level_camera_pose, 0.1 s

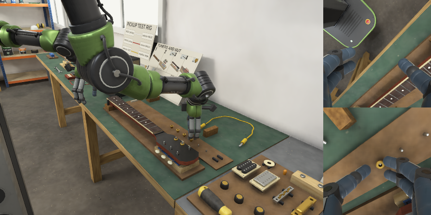R 127 467 777, 0 100 -1, 9 -1 -100, 19, tips 0 -18 145, 12 18 147, -12 17 146. L -293 355 871, 1 100 0, 34 0 94, 65, tips 0 42 145, 12 -41 147, -12 -41 147. Base. Camera 505, 1 42 91, 100 -2 0
R532617444500600499509499400019t500500500i500500500m500500500 L427589468501600500534500594065t500500500i500500500m500500500 B500500500

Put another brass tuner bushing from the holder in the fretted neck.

R532619444500600500509500400019i500499500m500501499 L427589468501600500534500594066i500499500
